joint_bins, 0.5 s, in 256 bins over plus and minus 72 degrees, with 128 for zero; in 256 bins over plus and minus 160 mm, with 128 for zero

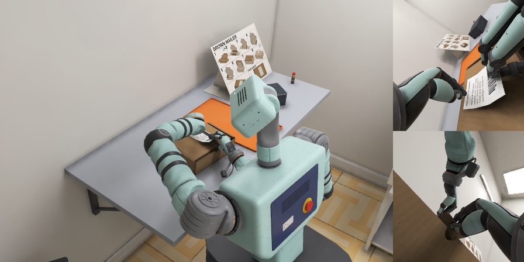R joints 0 29 -24 126 -68 -51 104, 478 -241 99, 93 -16 -32, 31 -5 95, 0, tips 14 35 103, 18 44 104, 4 45 104. L joints 109 9 -98 66 60 -33 64, 565 -228 100, 33 -13 -94, -51 81 -29, 0, tips 11 -43 102, 18 -37 103, 3 -40 104. Torso joints 206. Base. Camera -404 751 1098, 57 -58 -59, -71 -71 0

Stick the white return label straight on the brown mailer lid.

128 128 128 128 128 128 128 0 126 122 130 129 132 130 128 130 129 126 120 124 115 131 135 122 0 128 128 128 128 128 128 128 128 128 128 128 128 128
